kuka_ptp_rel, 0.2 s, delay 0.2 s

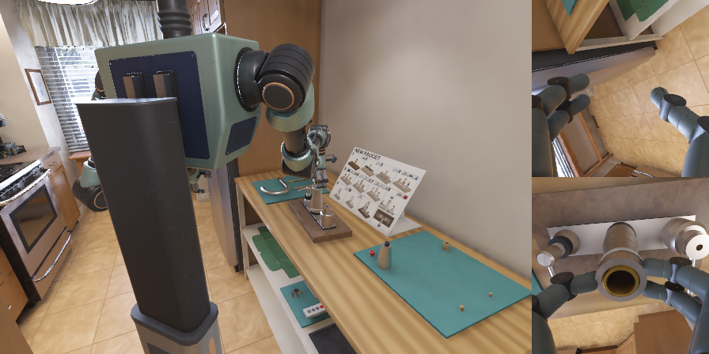R joints 36 -7 63 -5 -99 147, 598 -181 1035, 0 0 -100, -81 -59 0, 35, tips 0 -27 130, 12 26 131, -12 25 130. L joints -22 19 120 1 -55 21, 459 328 1035, 69 12 -72, -71 -8 -70, 60, tips 0 39 145, 12 -38 147, -12 -38 146. Torso joints 941. Base. Camera -434 -426 1498, 84 40 -37, 42 -91 -5

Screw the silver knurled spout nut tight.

R: GRIP(38.5)
R: SET_thumb({thumb_x 0.0, thumb_y -9.9, thumb_z 3.1})
R: SET_index({index_x 0.0, index_y 9.1, index_z 2.2})
R: SET_middle({middle_x 0.0, middle_y 8.1, middle_z 2.3})
